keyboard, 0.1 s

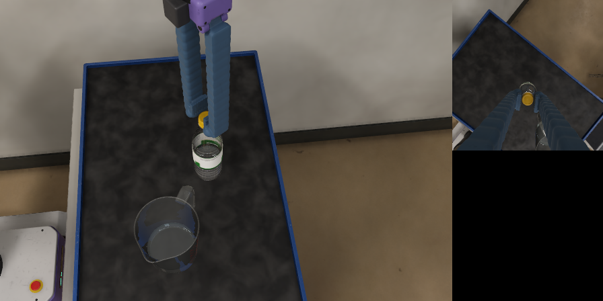R -24 708 483, 1 100 0, 62 -1 -78, 29. Camera 1897, 2 87 50, 100 -2 0

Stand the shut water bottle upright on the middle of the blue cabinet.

> a1 r8 s1 x11
